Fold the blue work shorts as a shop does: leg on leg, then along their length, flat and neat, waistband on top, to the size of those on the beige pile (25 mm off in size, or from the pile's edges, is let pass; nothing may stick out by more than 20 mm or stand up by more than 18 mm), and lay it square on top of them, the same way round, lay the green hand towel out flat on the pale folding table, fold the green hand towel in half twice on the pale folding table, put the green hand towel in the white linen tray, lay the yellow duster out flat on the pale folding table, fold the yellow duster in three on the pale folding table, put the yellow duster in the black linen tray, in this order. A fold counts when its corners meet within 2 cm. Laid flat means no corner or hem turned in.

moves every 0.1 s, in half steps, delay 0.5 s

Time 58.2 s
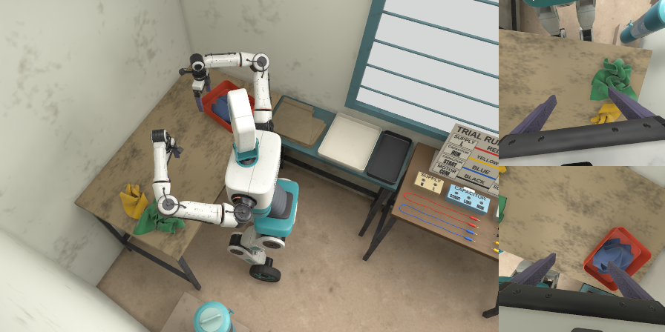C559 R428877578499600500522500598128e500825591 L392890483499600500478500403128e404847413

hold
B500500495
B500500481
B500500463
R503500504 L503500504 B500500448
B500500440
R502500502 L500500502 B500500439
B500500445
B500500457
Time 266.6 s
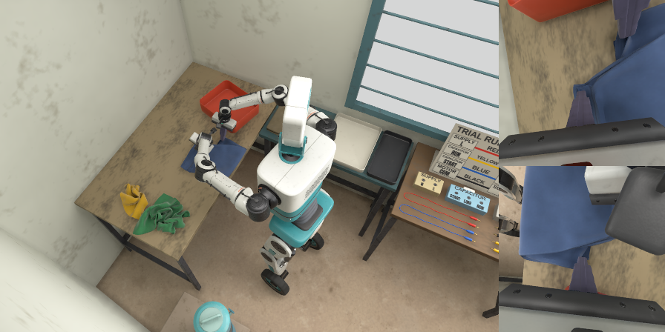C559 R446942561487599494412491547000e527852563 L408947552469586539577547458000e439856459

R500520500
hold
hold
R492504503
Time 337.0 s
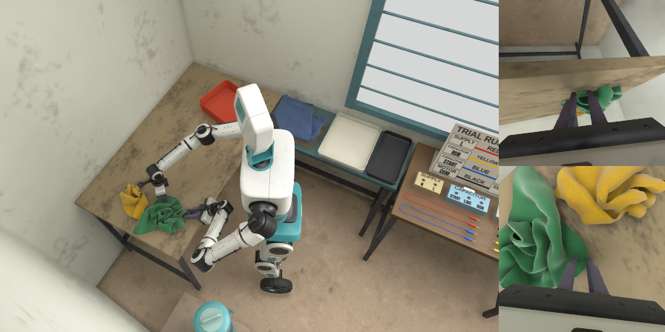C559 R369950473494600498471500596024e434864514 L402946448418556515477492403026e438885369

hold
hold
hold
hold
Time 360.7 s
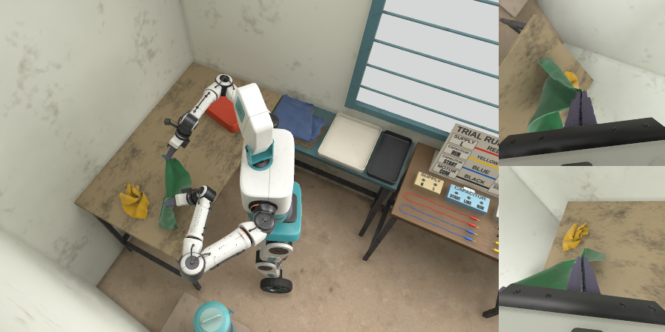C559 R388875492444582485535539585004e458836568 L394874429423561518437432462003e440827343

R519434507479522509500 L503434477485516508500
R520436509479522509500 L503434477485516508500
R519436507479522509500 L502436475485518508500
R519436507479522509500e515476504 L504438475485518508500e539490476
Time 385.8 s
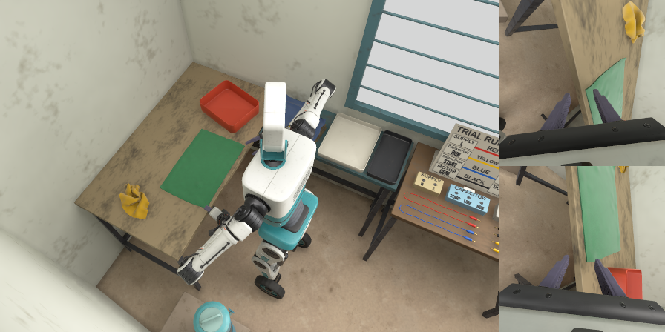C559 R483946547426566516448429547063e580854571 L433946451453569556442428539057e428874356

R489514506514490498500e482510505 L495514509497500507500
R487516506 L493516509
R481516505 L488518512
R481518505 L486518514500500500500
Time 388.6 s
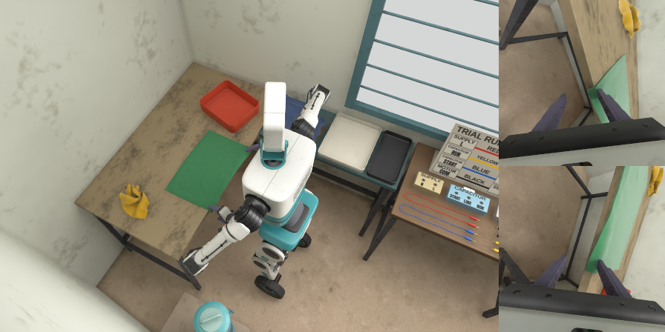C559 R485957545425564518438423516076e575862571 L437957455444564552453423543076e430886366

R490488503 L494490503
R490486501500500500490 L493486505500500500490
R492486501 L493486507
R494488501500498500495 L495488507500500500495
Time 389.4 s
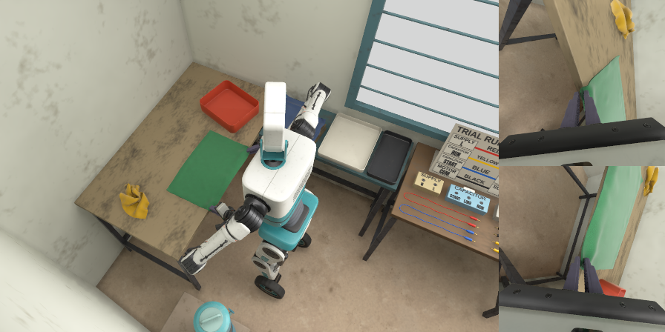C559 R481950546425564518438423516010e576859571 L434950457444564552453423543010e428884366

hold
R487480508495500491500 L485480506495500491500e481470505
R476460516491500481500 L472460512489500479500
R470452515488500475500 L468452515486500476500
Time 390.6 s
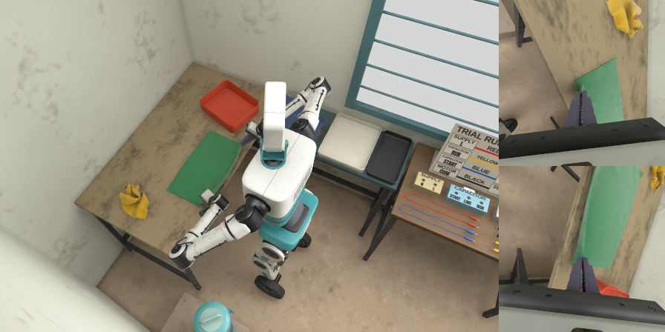C559 R471934551444582509421443525003e573851574 L424934463462582543436444552003e418865368

R468466515489500481500 L468464517489500481500
R468472517491500481500 L468474517491500481500
R466480519491500481500 L466482519491500481500
R463492520491500481500 L463494520491500481500
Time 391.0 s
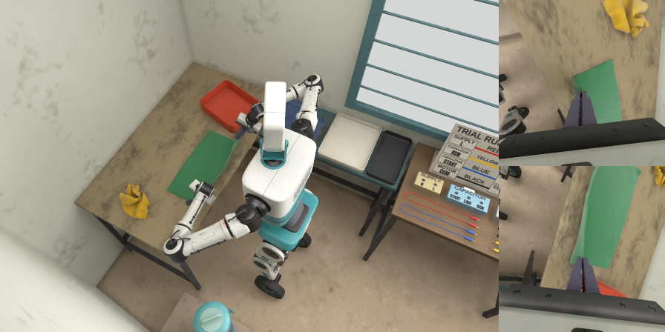C559 R464925555456590502414457528003e564849576 L417924467475590536429458557003e415856371

R459500522491500481500 L461502520489500481500
R459508520491500481500 L461508520489500483500
R459510520491500483500 L461510522491498483500
R463512520494500489500 L463512520494498489500
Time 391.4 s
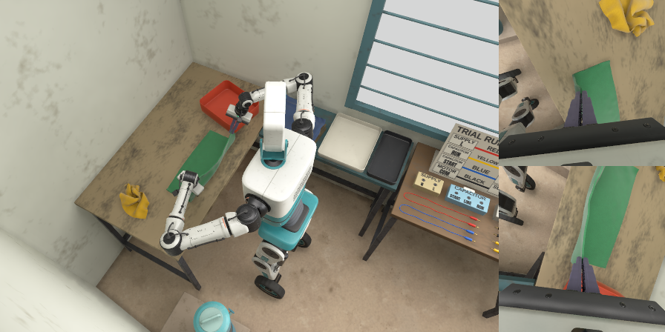C559 R457919559469595495409472531003e551848578 L410918471488595529424473559003e412851377

R463516520497502494500 L464516517497500494500
R464524519 L464522517498500498500e498504531
R466530519500500498500 L464530519498500498500
R468538517499500496500 L466536519500500498500
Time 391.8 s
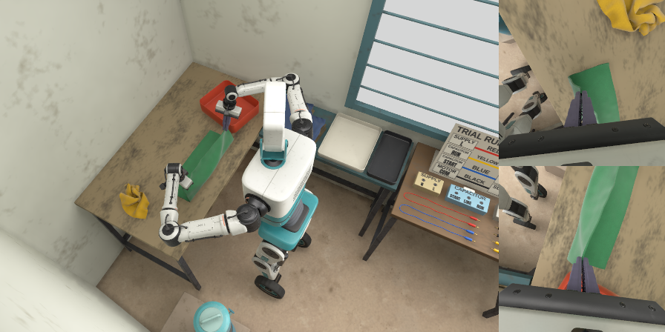C559 R448920563483598487406488532003e535849577 L401919475502598522421488561003e410851387

R470542517e459512486 L470544517500500498500
R472546516500500498500 L472548512500500498500
R474548514 L473550512498500498500e505518534
R483536509500500498500 L481534509
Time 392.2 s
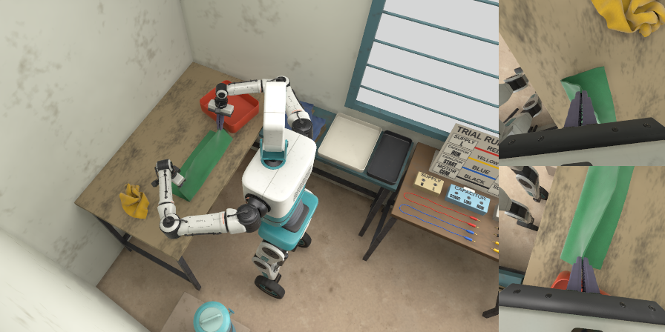C559 R441924567487598485406492533003e525852575 L393924479506598519421493561003e410853395

L494514503
L500502500
R500498500
hold
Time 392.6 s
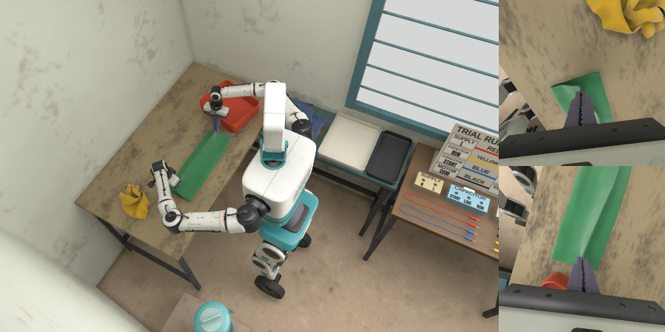C559 R434934570489598484406495533003e515855571 L387934483508598518421495561003e411858402

R496504503 L496504501
R489514506 L485514506
R481526509 L475526512
R478532513 L472530514
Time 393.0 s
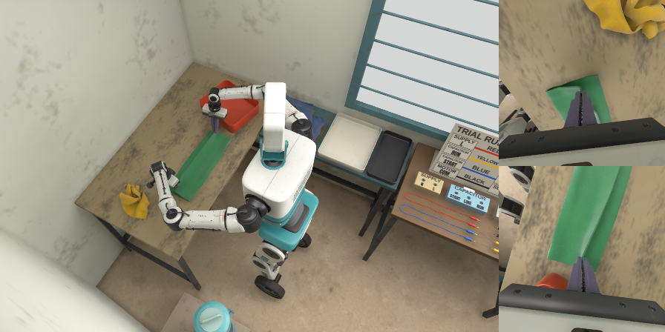C559 R434936571490598484406495533003e514856570 L387936483508598518421495561003e411858404

R478532513 L472530514
R480530513 L472528514
R481526511 L475526512
R489516506 L485514506
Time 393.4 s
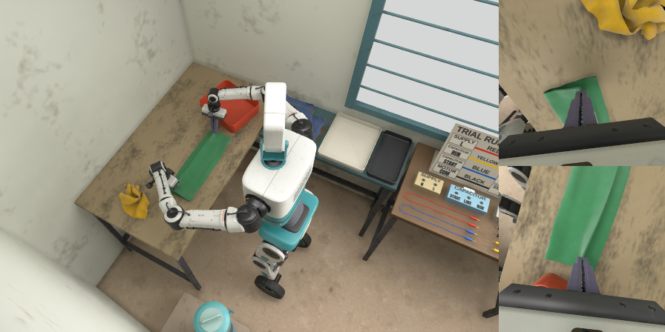C559 R431939572489598484406495533003e511858568 L384939484508598518421495561003e412860407

L494504501
hold
hold
hold
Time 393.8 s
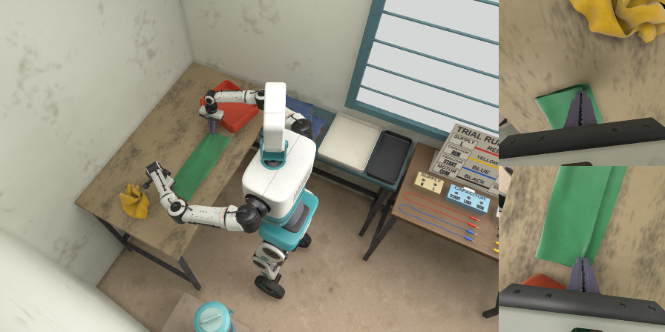C559 R428945575490598484406495533003e505861564 L378945487508598518421495561003e414863413

hold
R498498502 L498500500
hold
hold
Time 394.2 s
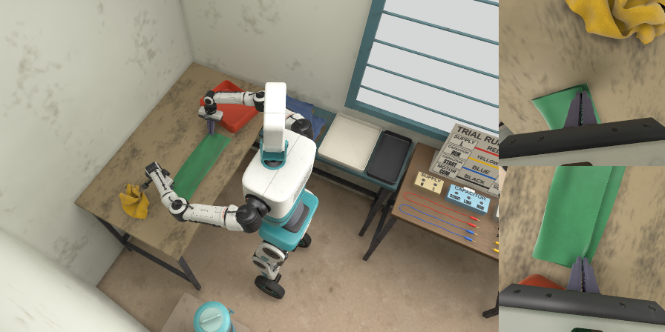C559 R427946575489598484406495533003e503862562 L377946487508598518421495561003e414863416

hold
R498498502500500500510 L496498501500500500510
R496496503500500500523 L494496501500500500523
R496490503 L496490503
R498484500500500500533 L498486500500500500535
R502476498500500502500 L502478500500500502500
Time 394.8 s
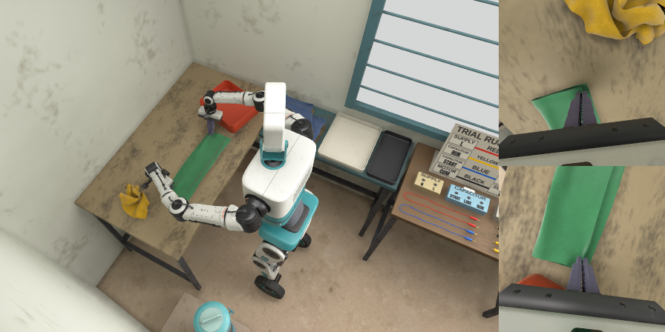C559 R426946575489598484406495533003e503862562 L377946487508598518421495561003e414863416

R504470497503500504512 L506470497503500504513
R506464497503500504500 L508462497503500504500
R507458493501502504510e528474522 L509458495503498504510
R506458489500504502500 L514456496500496502500
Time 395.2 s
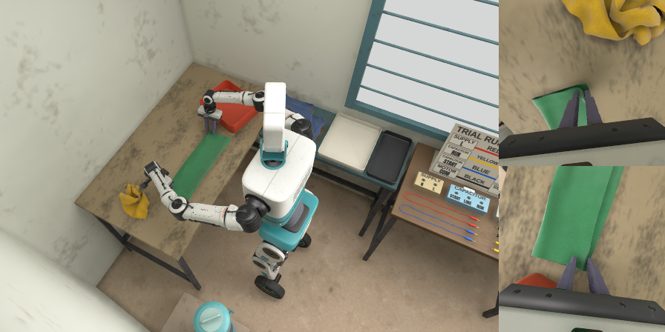C559 R426944576489598484406495533038e502861562 L376944488508598518421495561037e414863417

R508460485500508500510 L516458500500492500510
R507462479500510500500 L521462503500490498500
R504462475500510500510 L525462506500490500510e494476487
R504460471500510500500 L532460509500490500500
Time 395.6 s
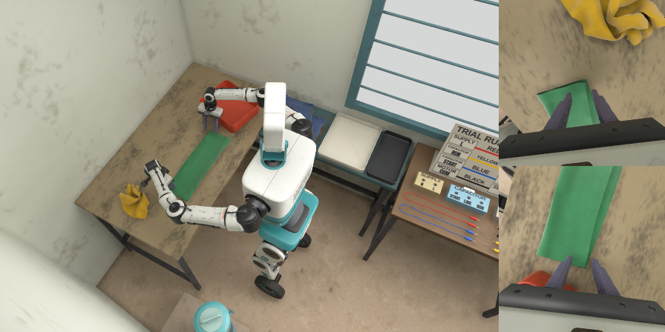C559 R427936575486598486406492533060e508857567 L378936487505598520421491560060e412859410

R505460465498510500510 L534460513500490500510
R504460461498510500500 L537460517500490498500
R504462461500510500500 L537462519500490498500
R502476475 L524476513
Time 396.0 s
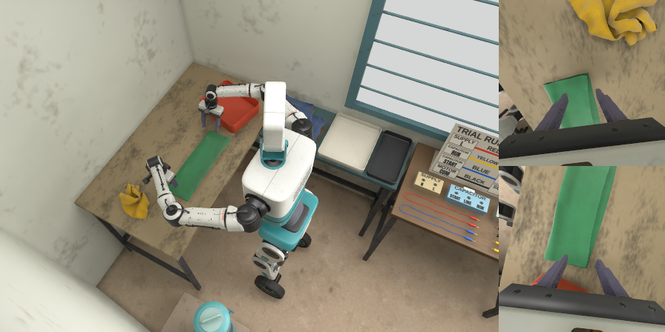C559 R428929571485598487408491538079e512854569 L381928487503598520417491556079e411856407

L509492505
L500500500500500500500
L500500500
hold
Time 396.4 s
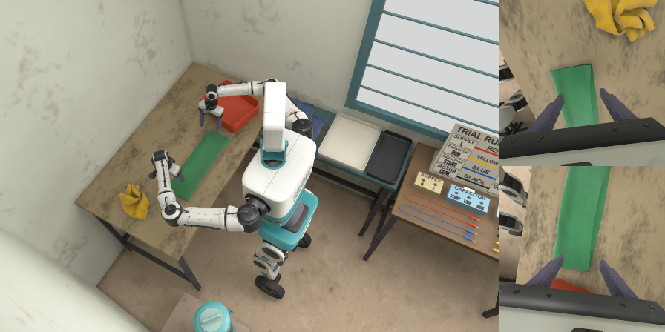C559 R429919563483598489412490546090e515849572 L390919491501598520413491548090e410850406

L500500500
hold
R500512498502500498482 L502512500498500500482
R501534492503500493500 L504534501494500499500
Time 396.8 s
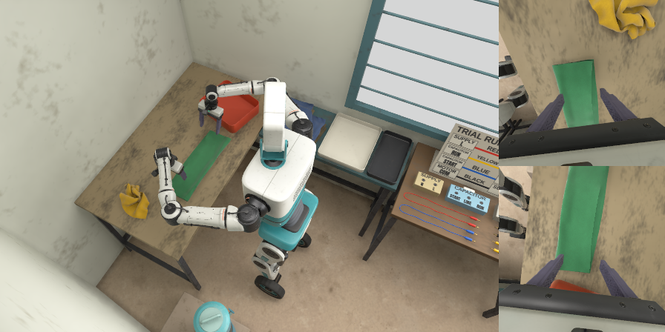C559 R429918561483598489412491547090e515849572 L391917491501598520412491547090e410850406

R502548490505502491464e482508490 L506550501490500499464
R502550490507502493500 L509552503490500501500e506514527
R502546490507500493460 L508548501490500501460
R505546491505500491500 L506542501490500501480
R503546493505502491483 L506544499490500499481
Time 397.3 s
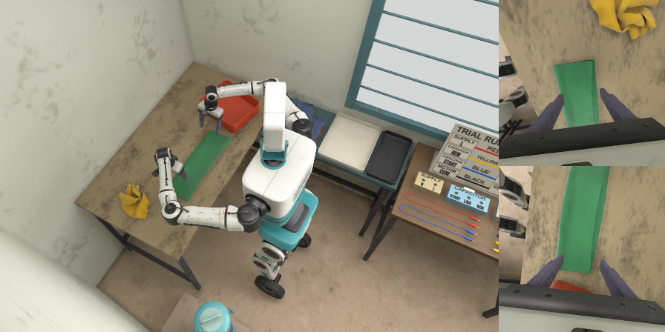C559 R429921561486598490412492547090e514850571 L391921492501598518412492548090e411851408

R501540496507502493500 L504540499490500499500
R503536495507500493482 L502538498490500501482
R504534497507500491500 L501536496490500501500
R502532502 L501534496492500501500
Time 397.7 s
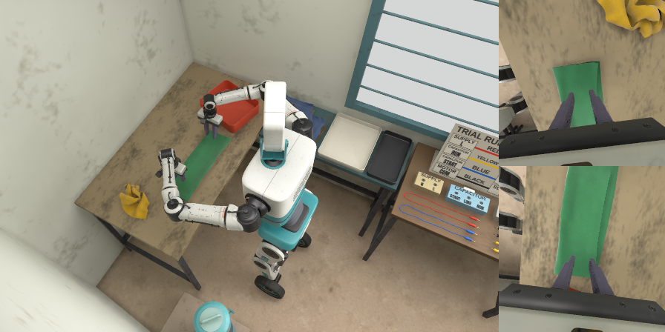C559 R430932558492599494412496547036e509852568 L393931492501599511412496548036e412854414

R500532500502500498500 L500532500
R500532502 L500530500
R498528500 L500528500
R500524500 L498524500
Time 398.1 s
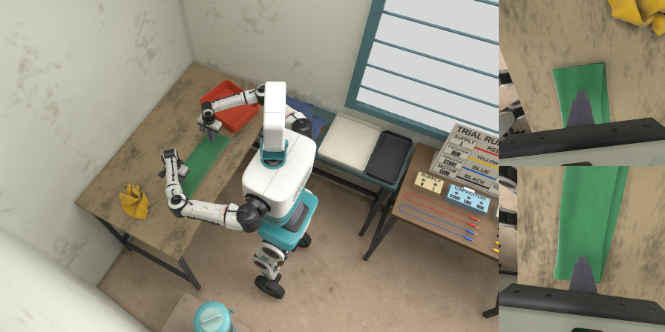C559 R430940558498600499412499548000e505855565 L394940491501600503412499548000e414858420

R502518500 L500518500
R506510499500506500500 L500512502500506500500
R513506494500514500500 L498508502500514500500
R526506486500518500500 L497506505500518500500
